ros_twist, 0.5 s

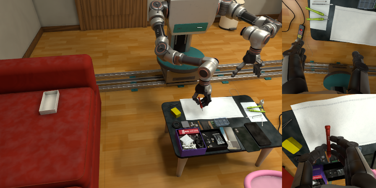R 716 -89 353, 1 6 -100, 12 99 6, 7, tips 0 -13 145, 23 11 147, 0 11 147, -23 11 147. L 641 189 483, 0 0 -100, 0 -100 0, 126, tips 0 76 145, 23 -74 147, 0 -74 147, -23 -74 147. Base. Camera 1548 -553 1192, -75 9 -66, 12 99 -1

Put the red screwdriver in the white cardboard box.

right_twist: {linear: {x: -0.015, y: -0.068, z: 0.205}, angular: {x: -0.01, y: 0.00, z: 0.04}}
right_gripper: {position: 0.000}
right_thumb: {thumb_x: 0.000, thumb_y: 0.000, thumb_z: 0.000}
right_index: {index_x: 0.000, index_y: 0.000, index_z: 0.000}
right_middle: {middle_x: 0.000, middle_y: 0.000, middle_z: 0.000}
right_ring: {ring_x: 0.000, ring_y: 0.000, ring_z: 0.000}
left_twist: {linear: {x: 0.000, y: 0.000, z: 0.000}, angular: {x: 0.00, y: 0.00, z: 0.00}}
left_gripper: {position: 0.126}
left_thumb: {thumb_x: 0.000, thumb_y: 0.000, thumb_z: 0.000}
left_index: {index_x: 0.000, index_y: 0.000, index_z: 0.000}
left_middle: {middle_x: 0.000, middle_y: 0.000, middle_z: 0.000}
left_ring: {ring_x: 0.000, ring_y: 0.000, ring_z: 0.000}
cmd_vel: {linear: {x: 0.000, y: 0.000}, angular: {z: 0.000}}
